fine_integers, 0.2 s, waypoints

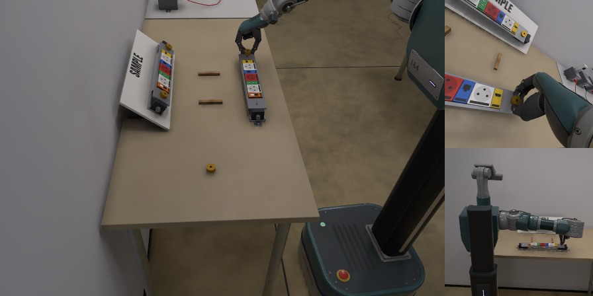R 396 -529 67, 0 0 -100, 93 -37 0, 17, tips 15 30 124, 24 63 125, 6 62 125, -10 43 56, -22 42 51. Base. Camera 670 647 744, -11 -70 -70, -99 14 2
39637,-52887,6659,26024,17593,-23,1686,1485,3025,12428,2377,6253,12548,581,6170,12521,-988,4320,5608,-2168,4180,5064,0,0,0

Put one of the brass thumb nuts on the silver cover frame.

39712,-52945,6195,26024,17589,-23,197,1713,4938,11832,2178,5151,12171,617,5344,12148,-1011,4266,5576,-2129,4180,5057,5,8,-1
